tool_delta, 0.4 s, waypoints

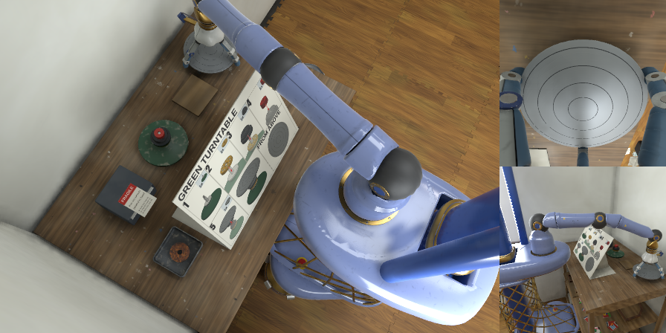R -75 1202 775, 0 100 0, 83 0 55, 142, tips 0 -91 141, 80 47 139, -81 47 140. Base. Camera 1231, 4 95 31, 100 -4 0

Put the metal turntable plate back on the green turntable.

R500500495500500500500t500541509i444467508m559466508 B500500500
